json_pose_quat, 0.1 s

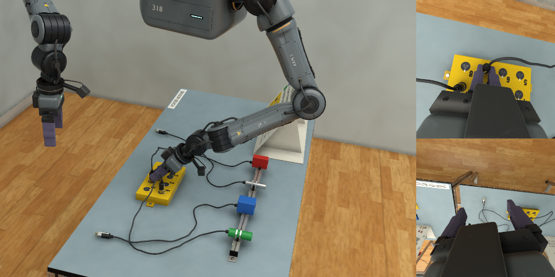R 531 -133 325, 0 1 -100, -88 -47 -1, 94. L 203 6 54, 12 -65 -75, -98 -19 1, 15. Base. Camera 1582 741 1069, -81 -33 -48, -42 91 8
{"right": {"position": [0.531, -0.133, 0.325], "rotation": [0.006, -0.858, 0.514, 0.002], "gripper": 0.094}, "left": {"position": [0.203, 0.006, 0.054], "rotation": [0.227, 0.723, -0.593, 0.272], "gripper": 0.015}, "base": [0.000, 0.000, 0.000]}

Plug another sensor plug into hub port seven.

{"left": {"position": [0.203, 0.006, 0.055], "rotation": [0.226, 0.724, -0.594, 0.270], "gripper": 0.000}}
